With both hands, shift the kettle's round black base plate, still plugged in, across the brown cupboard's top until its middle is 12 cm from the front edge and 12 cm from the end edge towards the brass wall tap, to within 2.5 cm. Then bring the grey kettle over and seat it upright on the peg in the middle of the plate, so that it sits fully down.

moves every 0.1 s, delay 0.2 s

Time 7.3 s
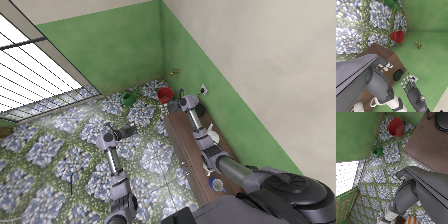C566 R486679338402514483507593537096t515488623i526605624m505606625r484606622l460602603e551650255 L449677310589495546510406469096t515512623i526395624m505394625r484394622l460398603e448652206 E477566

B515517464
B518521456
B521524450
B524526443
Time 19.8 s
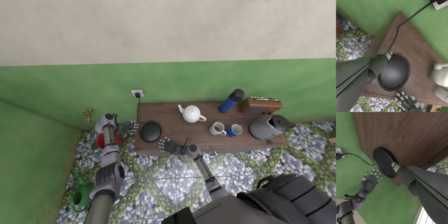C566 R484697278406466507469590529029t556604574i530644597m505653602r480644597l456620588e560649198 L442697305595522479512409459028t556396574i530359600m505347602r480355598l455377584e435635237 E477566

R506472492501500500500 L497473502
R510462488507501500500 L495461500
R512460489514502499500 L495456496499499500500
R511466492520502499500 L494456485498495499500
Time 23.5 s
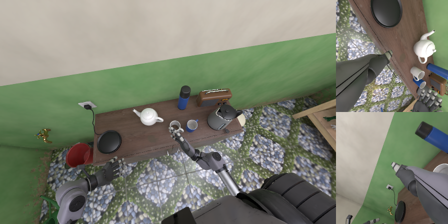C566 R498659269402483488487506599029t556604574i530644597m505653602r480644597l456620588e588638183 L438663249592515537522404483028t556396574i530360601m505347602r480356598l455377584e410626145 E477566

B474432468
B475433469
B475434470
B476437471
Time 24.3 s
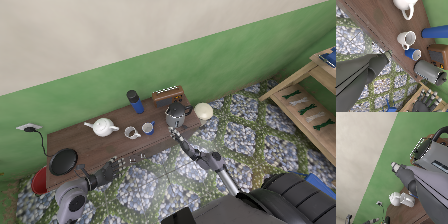C566 R498659269402483488487506599029t556604574i530644597m505653602r480644597l456620588e584638184 L438663249592515537522404483028t556396574i530360601m505347602r480356598l455377584e407626143 E477566

B482452478
B484456480
B486462483
B488467485
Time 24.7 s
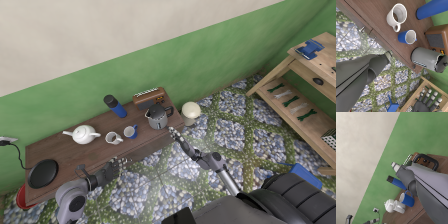C566 R498659269402483488487506599029t556604574i530644597m505653602r480644597l456620588e584638184 L438663249592515537522404483028t556396574i530360601m505347602r480356598l455377584e407626143 E477566

B491474488
B493480490
B495486493
B497492496
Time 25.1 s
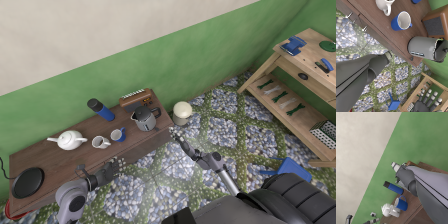C566 R499659269402483488487506599029t556604574i530644597m505653602r480644597l456620588e584638184 L438663249592515537522404483028t556396574i530360601m505347602r480356598l455377584e407626143 E477566

hold
hold
hold
hold
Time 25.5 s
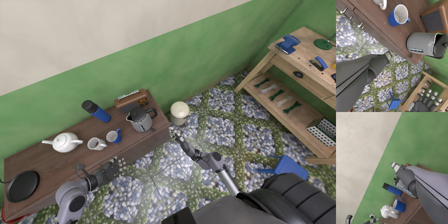C566 R498659269402483488487506599029t556604574i530644597m505653602r480644597l456620588e584638184 L438663249592515537522404483028t556396574i530360601m505347602r480356598l455377584e407626143 E477566

hold
R497505510
R494511522500499500500
R491517534
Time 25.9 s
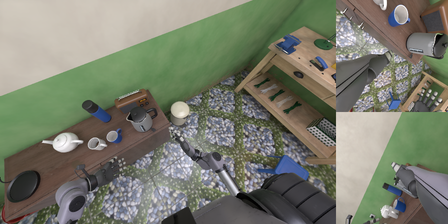C566 R498659269402483488487506599029t556604574i530644597m505653602r480644597l456620588e584638184 L438663249592515537522404483028t556396574i530359601m505347602r480356598l455377584e407626143 E477566

R490521540500498500500
R489522543
R489523545500499499500
R488523545500498499500
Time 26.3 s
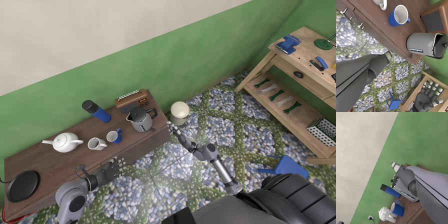C566 R495666282403482486484506599029t556604574i530644597m505653602r480644597l456620588e581646197 L438663249592515537522404483028t556396574i530359600m505347602r480356598l455377584e407626143 E477566

R488523544
R485521542500499499500
R481520541
R474516539
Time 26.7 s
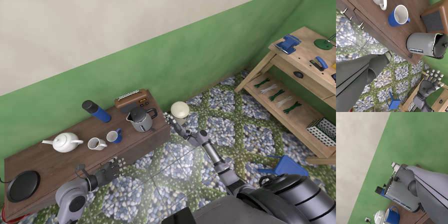C566 R490676302403482483482506598029t556604574i530644597m505653602r480644597l456620588e574653218 L438663249592515537522404483028t556396574i530359600m505347602r480356598l455377584e407626143 E477566

R469513537500500499500
R465512534
R465513532
R467513528
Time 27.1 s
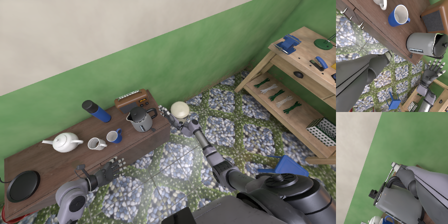C566 R480683319403482482481506598029t556604574i530644597m505653602r480644597l456620588e561654239 L438663249592515537522404483028t556396574i530359600m505347602r480356598l455377584e407626143 E477566

R472511522
R479510516
R485508511
R493505506
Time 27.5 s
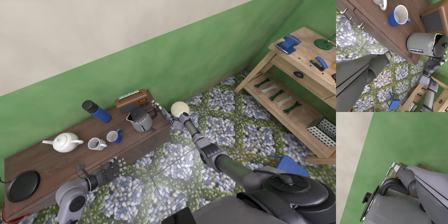C566 R466688331403482482481506598029t556604574i530644597m505653602r480644597l456620588e547648259 L438663249592515537522404483028t556396574i530359600m505347602r480356598l455377584e407626143 E477566

hold
hold
hold
R500500500i500499501l499502497
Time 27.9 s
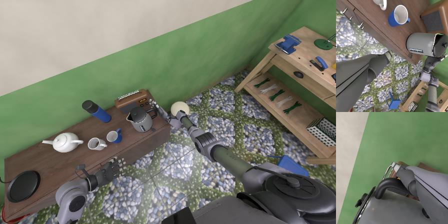C566 R462690334403483482481506598029t556604574i530644597m505653602r480644597l456620588e542642269 L438663249592515537522404483028t556396574i530359600m505347602r480356598l455377584e407626143 E477566

Rt501499501i499492507m500497503r500500501
Rt504497502i497470516m500479514r501490509l500500499
Rt504496504i495451511m500454517r503466517l504484510
Rt503496504i496454501m500445507r505445511l508463510
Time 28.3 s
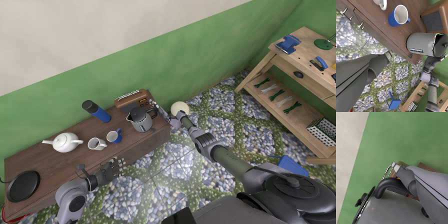C566 R462690334403483482481506598026t556604574i530638602m505651604r480644598l456620588e542643269 L438663249592515537522404483028t556396574i530359600m505347602r480356598l455377584e407626143 E477566

Rt506494504i497469492m500457495r504451498l510455501
Rt504496502i499486494m500478493r502471493l507468492
Rt504497501m500491496r501490496
Rr500496498
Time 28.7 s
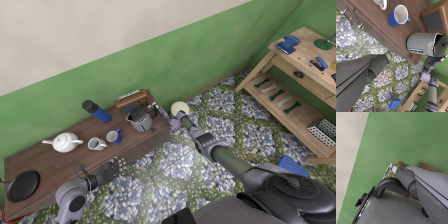C566 R462690334403483482481506598000t560599579i525586608m505593615r485590611l464583599e542643269 L438663249592515537522404483028t556396574i530359600m505347602r480356598l455377584e407626143 E477566

Rt501499500i499494504m500493504r501493504l501495503
Ri499494504m500493504l501495503
Ri499491500m500493504r501490500l502490496
Ri499488495m500486495r501487495l502490496
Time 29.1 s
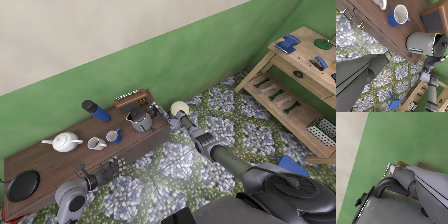C566 R462690334403483482481506598000t564596580i524579606m505583613r486578608l467568592e542643269 L438663249592515537522404483028t556396574i530359600m505347602r480356598l455377584e407626143 E477566

Ri499488495m500486494r501487494l502491495 Li500498497
Ri499489494m500487494r501488494l502492494
Ri499490493m500488493r501489493l502492494
Ri499490493m500489492r501490492l501493493
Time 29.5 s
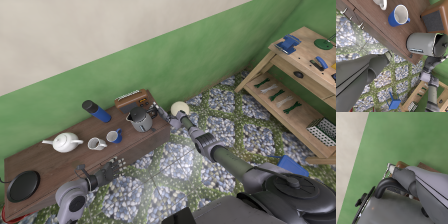C566 R462690334403483482481506598000t564596580i523565604m505568611r487563606l470556590e542643269 L438663249592515537522404483028t556396574i530359600m505347602r480356598l455377584e407626143 E477566

Ri499491492m500489491r501490492l501493493
Ri499492492m500491491r501491491l501494493
Ri500493491m500491490r501492491l501495493
Ri500493491m500492490r500493490l501495492
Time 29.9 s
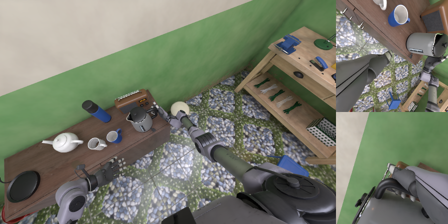C566 R462690334403483482481506598000t564596580i522552594m505552601r489548595l472546580e542643269 L438663249592515537522404483028t556396574i530360601m505347602r480356598l455377584e407626143 E477566

Ri500494491m500493490r500494490l501496492
Ri500495491m500494489r500495490l501497492
Ri500495491m500495489r500496490l500498492
Ri500496491m500496489r500497490l500498492
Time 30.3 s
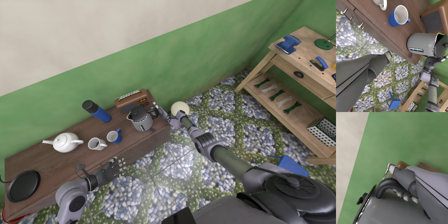C566 R462690334403483482481506598000t564596580i521545586m505543589r489540584l473540572e542643269 L438663249592515537522404483028t556396574i530360601m505347602r480356598l455377584e407626143 E477566

Ri500496491m500497489r500498490l500499492
Ri500497490m500498490r500499490l500499492
R504502500500501500500i500497490m500499490r500499490l500499492
R503502500i500497490m500499490r500500491l500500492
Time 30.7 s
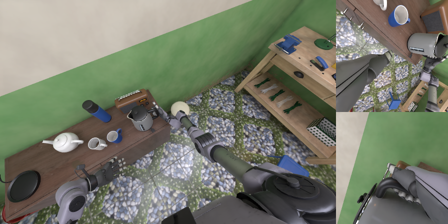C566 R461690334403483482481506598000t565596579i521541580m505537575r489535571l473538565e542643269 L438663249592515537522404483028t556396574i530360601m505347602r480356598l455377584e407626143 E477566

R502502499m500499490r500500491l500500492
Ri500497490m500500490r500501491l500500492
R502502499
R501502498
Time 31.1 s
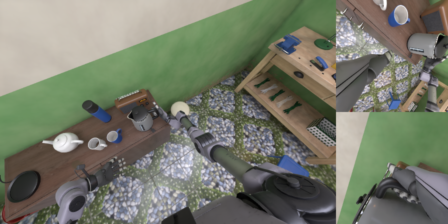C566 R461690334403482484482506598000t565596579i521539577m505534571r489533564l473535560e542643269 L438663249592515537522404483028t556396574i530360601m505347602r480356598l455377584e407626143 E477566

R501501498m500504497r500505500l500502496
R501501498m500504498r500506502l500502495
R501500498m500505499r499507503l500501494
R501497498m500504497l500501493
